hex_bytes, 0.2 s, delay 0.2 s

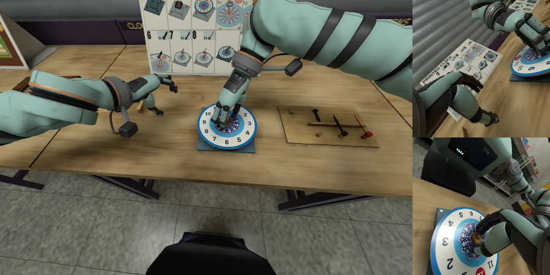R 46 279 231, 0 100 0, -74 0 -68, 31, tips 13 18 105, 20 61 106, 5 61 105. L -118 260 286, 22 91 34, -49 41 -77, 60, tips 13 -3 104, 18 -75 105, 4 -75 105. Base. Camera 321, -3 84 53, 100 4 0

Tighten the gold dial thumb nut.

800800800800800800D0D7F481D8008017BD8017FD7D3801800800800800800800421800800800800800800800800800800800800
